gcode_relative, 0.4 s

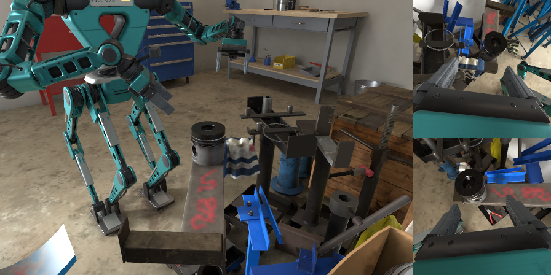R 453 -17 720, 30 61 -73, 87 -49 -6, 94. L 377 324 761, 50 -54 -68, -69 -72 6, 94. Camera 1138 -429 1000, -69 57 -45, 64 77 0

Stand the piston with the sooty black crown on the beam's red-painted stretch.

T1 G91 G1 X0.0 Y35.2 Z-33.0 A-2.9 B-0.4 C9.3 S94.0
T2 G91 G1 X23.9 Y-65.0 Z-54.0 A4.7 B2.2 C-6.8 S94.0
